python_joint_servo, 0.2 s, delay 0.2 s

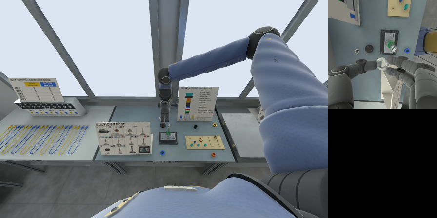R joints 97 31 -114 116 -69 -4 4, 644 -105 271, 1 0 -100, -98 18 -1, 20, tips 0 -24 158, 15 19 160, -15 19 161. Torso joints 934. Base. Head -9 48. Camera 136 -18 947, 66 -10 -75, -16 -99 0
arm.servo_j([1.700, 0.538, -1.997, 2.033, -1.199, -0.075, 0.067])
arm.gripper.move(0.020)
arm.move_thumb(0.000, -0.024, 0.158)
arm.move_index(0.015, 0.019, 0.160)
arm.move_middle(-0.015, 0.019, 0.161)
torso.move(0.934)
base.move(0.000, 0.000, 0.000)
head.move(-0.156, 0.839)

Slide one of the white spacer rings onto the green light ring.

arm.servo_j([1.742, 0.592, -1.990, 2.147, -1.228, -0.058, 0.123])
arm.gripper.move(0.006)
arm.move_thumb(0.000, -0.019, 0.157)
arm.move_index(0.015, 0.015, 0.158)
arm.move_middle(-0.015, 0.015, 0.159)
torso.move(0.929)
